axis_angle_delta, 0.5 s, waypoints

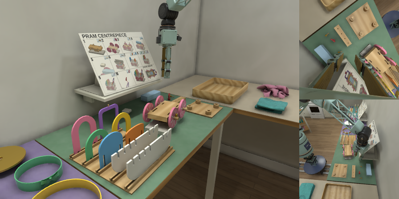R 931 -254 205, -5 11 -99, -72 68 11, 52. Base. Camera 302 731 462, 57 -75 -34, -80 -61 0

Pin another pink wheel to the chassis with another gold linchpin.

position: 3.4 -12.1 -8.6; rotation: 0.29 -0.25 0.92 33.2
base: 0.0 0.0 0.0
